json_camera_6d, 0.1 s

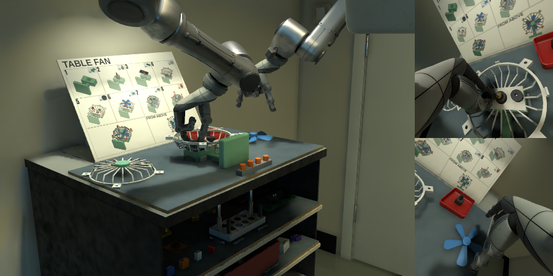R 142 -98 1313, 2 97 25, -73 -16 66, 73, tips 9 -10 133, 16 112 134, 7 47 80, -11 44 71. L -38 4 1132, 1 97 24, 97 5 -25, 6, tips 16 -33 134, 17 -64 135, 7 -47 77, -11 -44 69. Camera 346, -2 -97 -25
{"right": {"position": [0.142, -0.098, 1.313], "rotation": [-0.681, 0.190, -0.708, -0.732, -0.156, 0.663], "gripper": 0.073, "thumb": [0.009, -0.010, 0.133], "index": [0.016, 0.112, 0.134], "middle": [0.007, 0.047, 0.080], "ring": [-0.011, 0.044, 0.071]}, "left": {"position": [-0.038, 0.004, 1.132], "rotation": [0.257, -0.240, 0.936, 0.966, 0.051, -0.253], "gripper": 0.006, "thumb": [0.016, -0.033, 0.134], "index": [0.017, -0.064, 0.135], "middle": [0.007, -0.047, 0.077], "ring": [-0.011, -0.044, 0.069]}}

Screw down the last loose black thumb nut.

{"right": {"position": [0.141, -0.098, 1.313], "rotation": [-0.682, 0.190, -0.706, -0.731, -0.158, 0.664], "gripper": 0.074, "thumb": [0.009, -0.010, 0.132], "index": [0.016, 0.112, 0.134], "middle": [0.007, 0.047, 0.080], "ring": [-0.011, 0.044, 0.071]}, "left": {"position": [-0.039, 0.004, 1.132], "rotation": [0.706, -0.191, 0.682, 0.708, 0.163, -0.687], "gripper": 0.000, "thumb": [0.018, -0.052, 0.128], "index": [0.020, -0.049, 0.129], "middle": [0.007, -0.047, 0.074], "ring": [-0.011, -0.044, 0.066]}}
